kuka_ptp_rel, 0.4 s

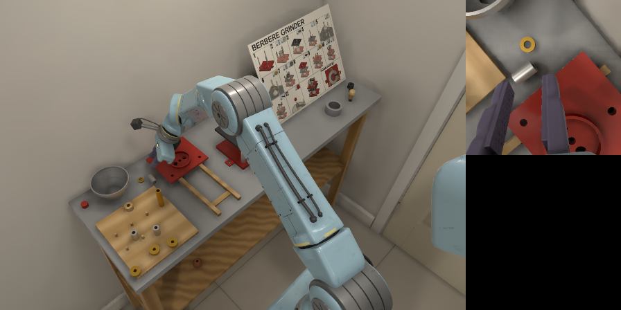R joints 10 55 1 79 34 51 63, 722 -6 878, 28 49 -83, 86 -51 0, 28. Torso joints 523. Base. Camera 19 331 1705, 49 -46 -74, -69 -73 0

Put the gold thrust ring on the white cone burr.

PTP_REL {A1 -3.33, A2 4.90, A3 0.83, A4 -3.53, A5 2.73, A6 -3.68, A7 1.80}
